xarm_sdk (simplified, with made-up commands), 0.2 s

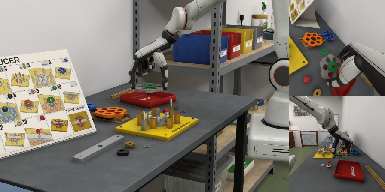R 587 -117 92, -1 1 -100, 99 10 -1, 71, tips 22 2 177, 21 125 178, 9 64 89, -15 60 80, -31 59 73. Base. Camera 159 1693 501, 23 -94 -24, -97 -24 0
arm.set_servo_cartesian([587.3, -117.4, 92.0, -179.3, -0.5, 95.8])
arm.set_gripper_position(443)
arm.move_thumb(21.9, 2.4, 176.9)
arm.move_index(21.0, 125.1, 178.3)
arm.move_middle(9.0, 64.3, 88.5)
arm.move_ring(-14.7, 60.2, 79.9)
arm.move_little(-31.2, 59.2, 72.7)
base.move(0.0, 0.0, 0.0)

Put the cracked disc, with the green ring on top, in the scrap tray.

arm.set_servo_cartesian([604.9, -163.3, 82.3, -179.7, -0.5, 101.8])
arm.set_gripper_position(349)
arm.move_thumb(22.7, 29.0, 176.9)
arm.move_index(23.3, 100.1, 177.3)
arm.move_middle(9.1, 64.3, 88.4)
arm.move_ring(-15.0, 60.6, 79.6)
arm.move_little(-30.3, 58.6, 73.2)
base.move(-0.1, 0.1, 0.0)
